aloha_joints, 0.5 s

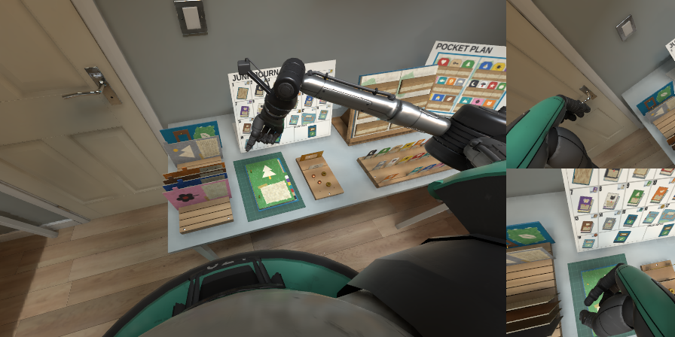R joints 59 52 -65 115 67 -82 103, 423 -99 177, -27 57 -78, 68 -46 -57, 0, tips 15 36 125, 16 58 125, 7 43 74, -10 40 66, -21 39 59. L joints 104 70 -57 115 86 -102 43, 407 274 507, 0 0 -100, -100 0 0, 96, tips 15 12 123, 21 -106 124, 4 -106 125, -13 -107 122, -28 -104 102. Torso joints 357. Base. Head -14 54. Camera 83 -18 576, 54 -14 -83, -25 -97 1
[1.814, 1.214, -1.001, 2.014, 1.505, -1.780, 0.749, 1.00, 0.015, 0.012, 0.123, 0.021, -0.106, 0.124, 0.004, -0.106, 0.125, -0.013, -0.107, 0.122, -0.028, -0.104, 0.102, 1.026, 0.899, -1.128, 2.005, 1.173, -1.432, 1.796, 0.00, 0.015, 0.036, 0.125, 0.016, 0.058, 0.125, 0.007, 0.043, 0.074, -0.010, 0.040, 0.066, -0.021, 0.039, 0.059, 0.357, 0.000, 0.000, 0.000, -0.249, 0.947]

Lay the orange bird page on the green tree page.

[1.814, 1.215, -1.001, 2.014, 1.506, -1.779, 0.749, 1.00, 0.015, 0.012, 0.123, 0.021, -0.106, 0.124, 0.004, -0.106, 0.125, -0.013, -0.107, 0.122, -0.028, -0.104, 0.102, 1.137, 0.669, -1.254, 2.008, 0.915, -1.546, 1.729, 0.00, 0.015, 0.036, 0.124, 0.016, 0.058, 0.125, 0.007, 0.043, 0.074, -0.010, 0.040, 0.066, -0.021, 0.039, 0.060, 0.357, 0.000, 0.000, 0.000, -0.249, 0.947]
